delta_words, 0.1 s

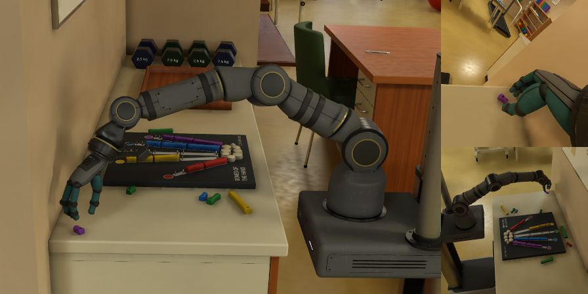R -253 615 1233, -5 100 -6, -68 -8 -73, 27, tips 13 20 105, 17 60 106, 4 59 106. Base. Camera 658, 1 35 94, 100 -4 0

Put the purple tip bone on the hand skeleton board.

R left 8 down 11 near 6 ccw 2 close 2t500501500i500499500m500499500 B500500500
